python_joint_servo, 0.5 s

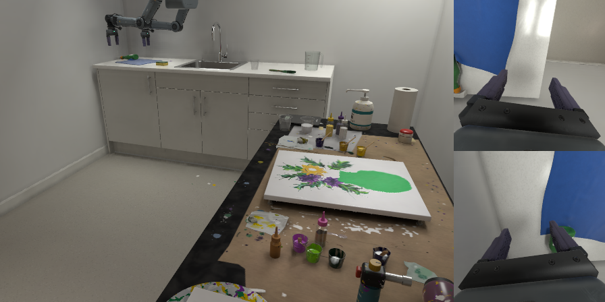R joints 20 2 1 80 8 -100 -15, 547 -272 311, 0 0 -100, -11 99 0, 80. L joints 34 -5 -7 65 0 -99 2, 613 160 353, 0 0 -100, 11 99 0, 87. Torso joints 772. Base. Camera -1359 2754 617, 30 -87 -39, -94 -33 0
right.servo_j([0.353, 0.027, 0.010, 1.393, 0.134, -1.747, -0.262])
right.gripper.move(0.080)
left.servo_j([0.599, -0.084, -0.124, 1.131, 0.002, -1.734, 0.041])
left.gripper.move(0.087)
torso.move(0.772)
base.move(0.000, 0.000, 0.000)

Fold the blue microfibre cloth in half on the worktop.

right.servo_j([0.180, 0.009, -0.062, 1.579, 0.100, -1.761, -0.603])
right.gripper.move(0.044)
left.servo_j([0.397, -0.067, -0.114, 1.257, -0.200, -1.660, -0.212])
left.gripper.move(0.044)
